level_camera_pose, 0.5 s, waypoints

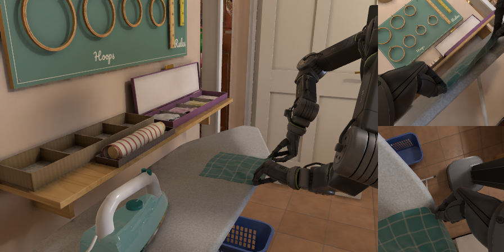R 300 463 1090, -85 53 -5, 53 85 3, 0, tips 11 35 105, 18 39 104, 4 42 105, -11 38 102, -23 40 92. L 215 469 915, -51 74 43, 57 67 -47, 0, tips 10 -35 105, 14 -46 106, 2 -38 105, -10 -39 102, -24 -40 92. Base. Camera 1366, 0 30 95, 100 0 0
R575616523415553495553585503000t500500500i500500500m500500500r500500500l500500500 L554617479449574543557567453000t500500500i500500500m500500500r500500500l500500500 B500500500

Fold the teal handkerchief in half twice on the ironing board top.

R573611523415553497553585500000t504526488i498490495m500493496 L552611480450575543556566451000t505476489i502515494m502506497l500499500
